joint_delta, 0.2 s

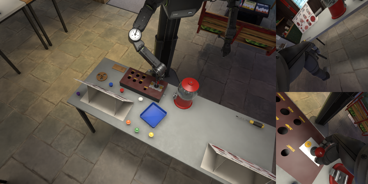R joints 54 44 -88 80 83 -69 -114, 453 -258 922, 31 -20 -93, -78 50 -37, 37, tips 13 14 104, 19 64 105, 5 64 105, -8 33 55, -18 33 50. L joints -51 65 7 114 48 -22 5, 308 374 952, 0 0 -100, -94 35 0, 33, tips 13 -8 92, 13 -70 93, 5 -37 62, -8 -34 55, -18 -33 50. Torso joints 940. Base. Camera 1244 -587 2090, -53 11 -84, 21 98 0

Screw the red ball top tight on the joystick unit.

R496500506496503507533492t500505500i500495500m500495500r500500500l500500499 L500500500500500500500501t500500500i500501500m500500500r500500500l500500500 B500500500
